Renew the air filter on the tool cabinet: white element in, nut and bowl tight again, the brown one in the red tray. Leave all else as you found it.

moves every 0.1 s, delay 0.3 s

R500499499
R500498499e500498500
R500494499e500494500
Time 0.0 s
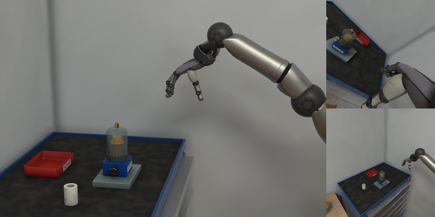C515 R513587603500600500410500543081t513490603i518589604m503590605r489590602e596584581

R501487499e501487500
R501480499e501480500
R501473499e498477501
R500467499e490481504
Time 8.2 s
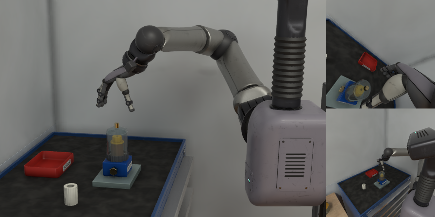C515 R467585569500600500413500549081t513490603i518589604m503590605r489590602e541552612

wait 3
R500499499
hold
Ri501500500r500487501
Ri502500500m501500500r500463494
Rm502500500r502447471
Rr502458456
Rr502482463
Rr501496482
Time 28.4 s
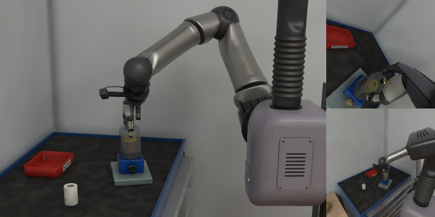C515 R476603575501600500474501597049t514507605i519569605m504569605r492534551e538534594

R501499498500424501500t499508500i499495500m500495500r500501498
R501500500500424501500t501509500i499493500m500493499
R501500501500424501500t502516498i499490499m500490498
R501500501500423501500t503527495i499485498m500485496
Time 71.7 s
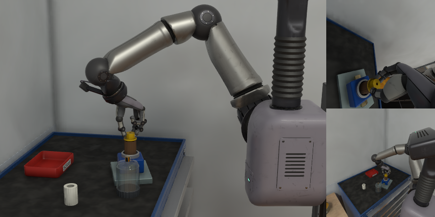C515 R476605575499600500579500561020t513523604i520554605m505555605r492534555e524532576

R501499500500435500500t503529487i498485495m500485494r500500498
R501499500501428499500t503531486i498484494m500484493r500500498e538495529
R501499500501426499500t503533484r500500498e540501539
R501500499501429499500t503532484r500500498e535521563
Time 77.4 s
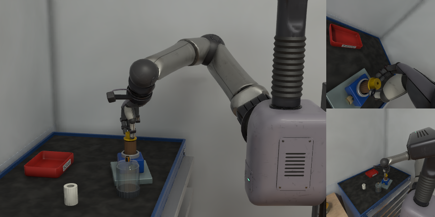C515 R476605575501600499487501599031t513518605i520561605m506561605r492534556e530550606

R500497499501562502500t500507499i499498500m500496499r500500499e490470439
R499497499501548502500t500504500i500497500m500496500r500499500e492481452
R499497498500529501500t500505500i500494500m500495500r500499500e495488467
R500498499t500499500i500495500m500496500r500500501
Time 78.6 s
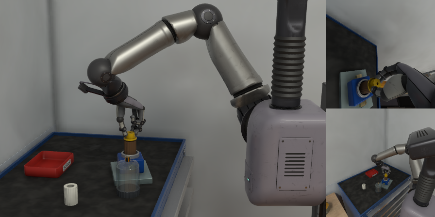C515 R476605575500600500569500572017t513525604i519553604m505554605r492534553e525532576

R502499499501427500500t503531486i497486495m502487494r500500498e539510551
R501499499501430500500t502528488i497488496m502489495r500500498e532534576
R501500499500430500500t501526490i498489496m501490495r500500498e526563593
R500500499500428500500t500523491i499489496m500490496r500501498e523592598
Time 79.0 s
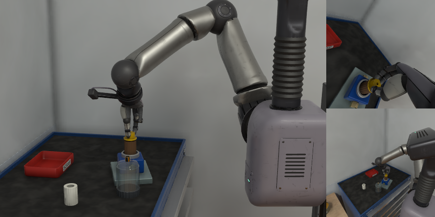C515 R476605575500600500505500600016t513524604i520552605m503553604r492534551e535529581

R500500499500426500500t500521492i499490496m500491496e522613589
R500499498500424501500t500520493i498491497r500501499e520625569
R500500499500424501500t500519494r500501499
R500500500500424501500t501521492i498489496m501489495
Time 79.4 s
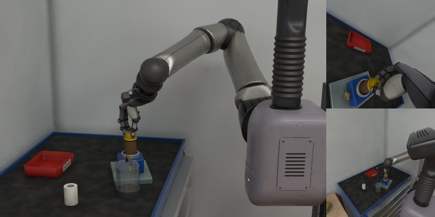C515 R476605575501600500433501574017t513525604i520553605m504554605r492534549e544543607

R500500500500424501500t502524491i498488496m501488495
R500500500500423501500t502525490r500501499
R500500500500423501500t502526489m499487494
R500500500500422501500i498487495e493490499
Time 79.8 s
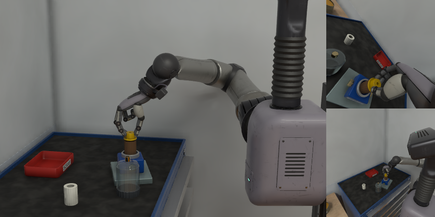C515 R476605575501600500400501502017t512525604i520553605m505554605r492535548e550578625

R500500500499422501500
R499499500499422501500t502526489m500486494e470464491
R499499500499422500500t502527489
R499499499499422500500i498486495m501485494
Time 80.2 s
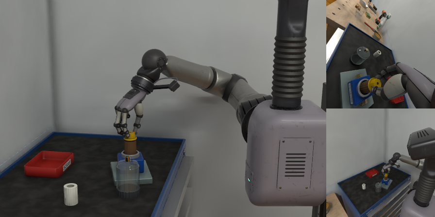C515 R477605575501600502432502427017t512525604i519554605m504555605r492536547e552586626

R499498498499422499500m501485493
R499497498499422499500
R499496498499422499500t502525489
R500496498500422499500t502525490m499486494
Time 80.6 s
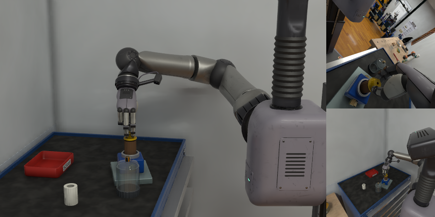C515 R476605575499600501508502400017t512526604i519554605m505555605r492536547e542575623

R500496498500437499500t502524490i499487496
R500497497500459499500
hold
Rt503523491i498489496m500487494
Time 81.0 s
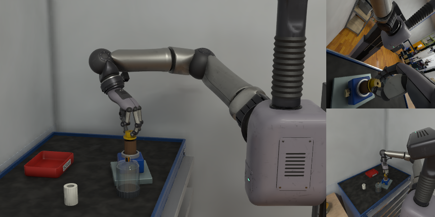C515 R476604575499600500584501446017t511525604i519553605m505555605r492536547e523564611

R501499499t503522492
Rt503521492i498490496
Rt504520493m499488495
R500492501500512500500t503518494i498492497m499491496
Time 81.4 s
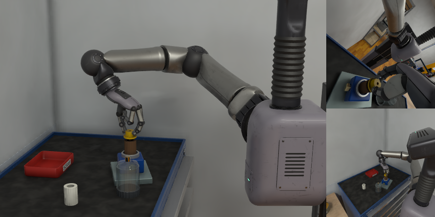C515 R476603575500600500592500461016t510525604i520553605m505555605r492536547e521563609

R498481504500530500500t503516495i498493498
R491478516500548500500t503515495
R481485534500558500500t503514496i499493498m500492497
R472495549500563500500t502514496i499493498
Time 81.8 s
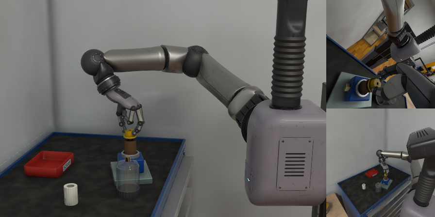C515 R476602576500600500588500452017t511525604i520553605m505555605r492536547e522563609

R466503558500564500500t501513496
R467515556500567500500i499494498m500493497
R472530548500569501500
R481546535500570501500
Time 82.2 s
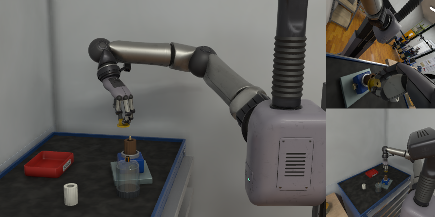C515 R470598586500600500549500413018t512524604i520554605m505555605r492536547e527564613

R490560521501568501500
R496564508500562501500
R498561500500554502500m500493498
R498549496499540502500
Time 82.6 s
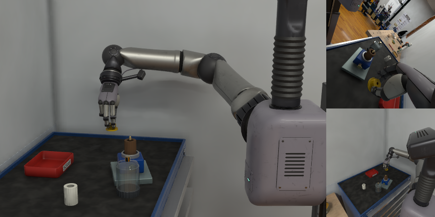C515 R461611602501600501467501405018t512524604i520554605m505555605r492536547e539573621

R499536495499524502500t501512497m500494498
R500522496t500506499i499497500m500497499
Rt500499500i500501500m500500499
R500504498t500499500i500502500m500501500
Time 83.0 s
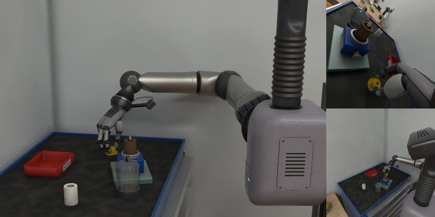C515 R461626603501600501428501430018t512524604i520554605m505555605r492536547e548584625

Rt500498500i500503500m500503500
Rt500497500i500504500m500504500
Rt500492500i500508500m500508500r500499502
Rr500498505
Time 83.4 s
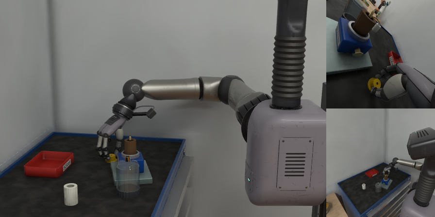C515 R460631602500600500424500435021t512522604i520555605m505556605r492536547e550587626

Rt501495500r500498506
Ri500502500r500498505
Rr500499504
Rt500499500r500500503
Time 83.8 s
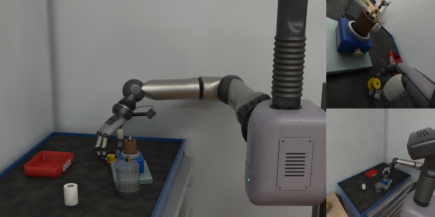C515 R460631602500600500424500435036t512515604i520563605m505564605r492534551e550587626

hold
hold
R500484499500504500500t500496500i499505500m500504500
R500468499500508500500
R500449499500512501500
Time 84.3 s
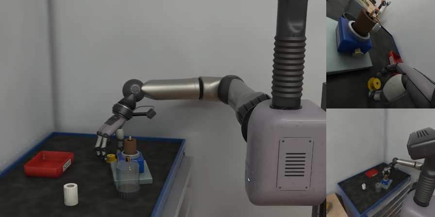C515 R460631602500600500424500435038t513514604i520564605m505565605r492534555e550587626

R502438497500514500500i500501500
R506433491500516500500
R511435482500518500500
R519450467501519500500
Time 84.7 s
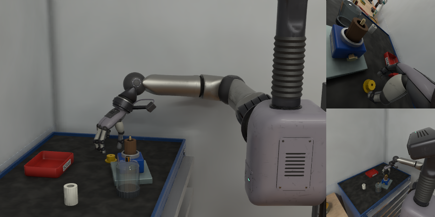C515 R460623602500600500420500440045t512511604i520568605m505568605r492534555e551587626

R527467454501519500500
R533483444500518500500
R534493441500517500500
R529505449499516500500
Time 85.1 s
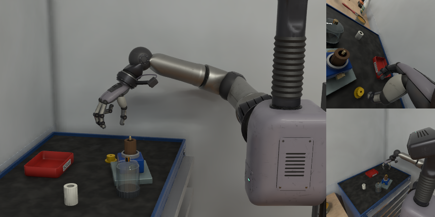C515 R463604598500600500411500455046t513510604i520568605m505568605r492534555e551584626

R522513462499515500500
R513513477
hold
R502503495500502500500
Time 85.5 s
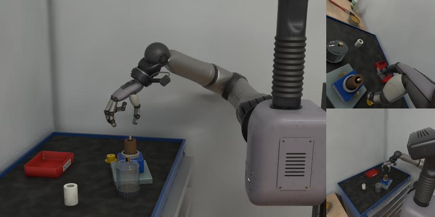C515 R474601579500600501403500475046t513510604i520568605m505568605r492534555e552585626

hold
hold
hold
R500508499t500501500
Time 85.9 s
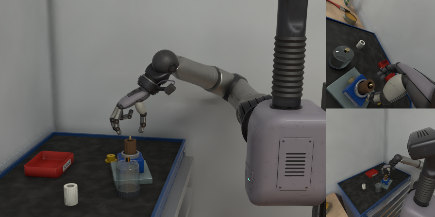C515 R476603575500600500402500482046t513510604i520568605m505568605r492534555e552586626

R500515499i500499500m500499500
R500522499
R500522499t500504500i500496500m500496500
R500517499t500512500i500488500m500488500
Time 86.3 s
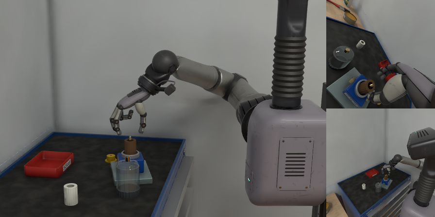C515 R476604575500600500402500482046t513510604i520568605m505568605r492534555e552586626

Rt500505500i500498500m500498500
Rt501516497i499493499m500493498r500500498
Rt500499500i500495500m500495500r500500501
Rt501510498i500493499m500493499r500500499
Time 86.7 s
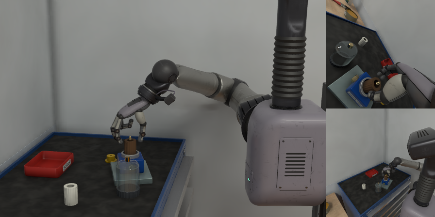C515 R476610575500600500402500482037t513515605i520564605m505564605r492534555e553590626

Rt502523492i499488497m499488496r500500498
Rt504537484i498484495m499485493
Rt504535484r500500498
Rt504535484i498482494m500484493r500500498
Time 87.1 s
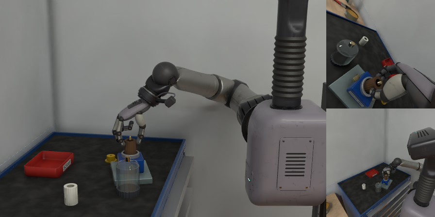C515 R476611575500600500402500482027t513519604i520558605m505558605r492534555e553591626

Rt503528489i499485496m500487495r500500498
Rt502522492i499487496m500489496r500500498
Rt502520493i499489497m500490497r500500498
R500492499t501516496i498491498m500492498r500500498
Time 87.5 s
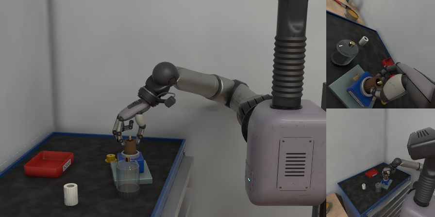C515 R476611575500600500402500482024t513522604i520559605m504558605r492534552e553591626

R500479499t501514496i499493498m501494498r500500498
R500466499t501513497i499493499r500501498
R500456499t501512497i499494499m500495498
R492456500e489472497
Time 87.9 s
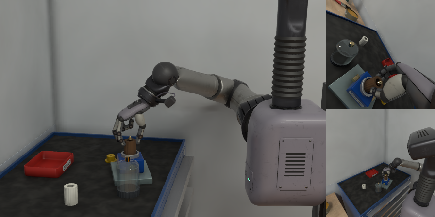C515 R476611575500600500402500482025t513521604i520558605m505558605r492534550e553591626

R478461502500501500500i499495499m500495499r500501499
R461474504t501511498
R445487506
R436497509t501510498
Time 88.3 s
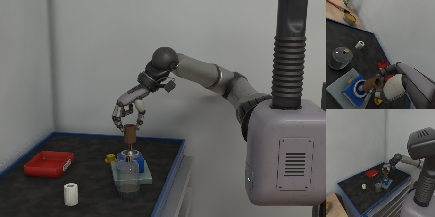C515 R476599575499600500402500482026t513520604i520559605m505558605r492535548e551583626

R431503510t501512497
R429505511501501501500t501513497i499493499m500494498
R428506511t501515496i499493498
R428507511
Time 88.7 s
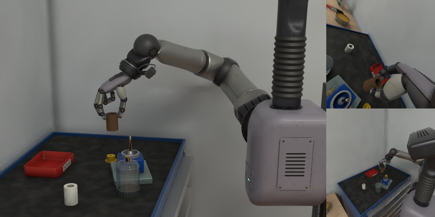C515 R462593577501600500402500483026t513520604i520559605m506558605r492536547e543572622

R428509511500501501500t501514496
R435518510
R446532509500502502500
R462543507
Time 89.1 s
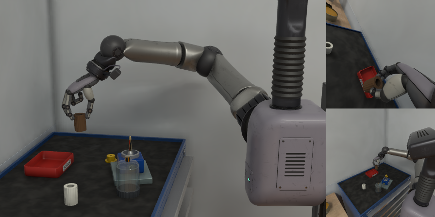C515 R439595581501600500401501483026t513521604i520559605m506558605r492536547e530563614

R478547504
R491539502501501501500
R498524501t501511498i499494499
R500511500t501509498i500495499m499495498
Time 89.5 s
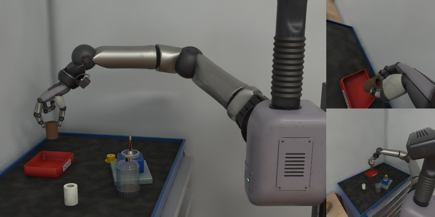C515 R421603584501600499401500484025t513521604i520559605m506558605r492536547e516563605

hold
hold
Ri499495499
hold
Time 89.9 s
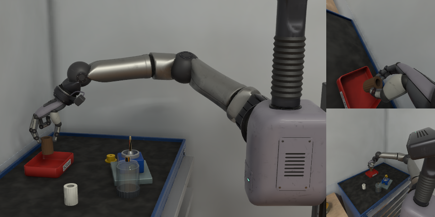C515 R418613584500600500401500485026t513520604i520559605m506558605r492536547e514566605

R501504499
R501513499
R501521499e499509503
R501525499e499512504
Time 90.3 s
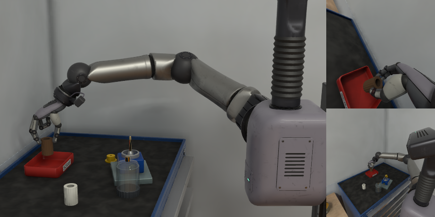C515 R418613585500600500401500485026t513520604i520559605m505558605r492536547e514566605

R501523499
R501519499
R501513499t500505499i500497499m500498499
Rt499500500i500499500m500499500
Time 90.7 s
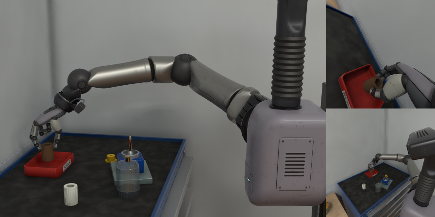C515 R418619584500600500401500485026t513520604i520559605m505558605r492536547e514568605

Rt500499500i500502500m500501500
Rt500498500i500503500m500503500
Rt500497500i500504500m500504500
Rt500493500i500507500m500508500r500499502
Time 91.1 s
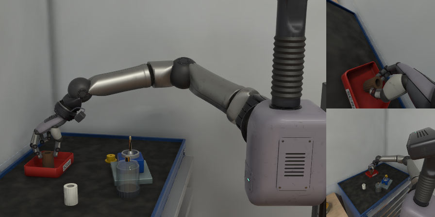C515 R418624585500600500401500485027t513519604i520559605m505558605r492536547e513571606

Rr500499504
Rr500498505
Rr500499505
Rr500499504
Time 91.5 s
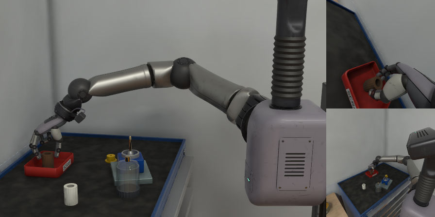C515 R418624585500600500401500485038t513514605i520565605m505565605r492535548e513571606

Rr500500503
hold
hold
Rr500500501
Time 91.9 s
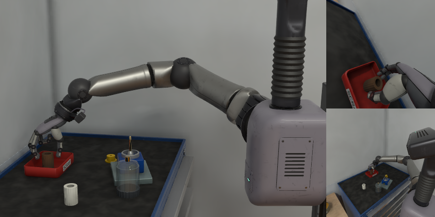C515 R418624585500600500401500485044t513511604i520567605m505567605r492534554e513571606

hold
hold
R501498498
hold
hold
R501499499
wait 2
R502483499t500499500i500501500m500501500
R503469495500499500500
R509459482
R516461466500498500500
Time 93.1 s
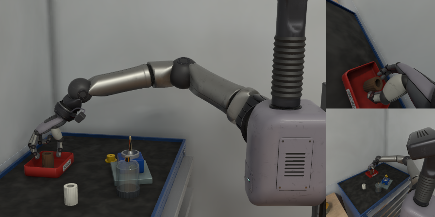C515 R418624584500600500401500485044t513511604i520567605m505567605r492534556e513571606

R524472450500498500500e509480498
R529485440500498500500e507483497
R531494434500498500500e504484494
R532498432e500483490
